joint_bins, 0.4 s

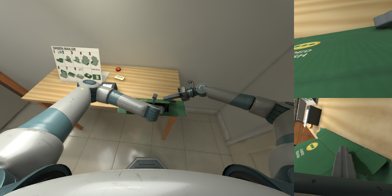R joints 57 53 -84 97 128 -34 4, 589 -139 869, 14 85 -51, 12 -53 -84, 0. L joints 68 12 -107 117 21 -95 108, 540 -38 839, 66 -5 -75, -7 -100 0, 125. Torso joints 749. Base. Head 0 52. Camera 128 -1 1467, 61 0 -79, 0 -100 0

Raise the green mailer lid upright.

140 120 126 103 139 100 136 0 128 128 128 128 128 128 128 249 129 128 128 128 128 128
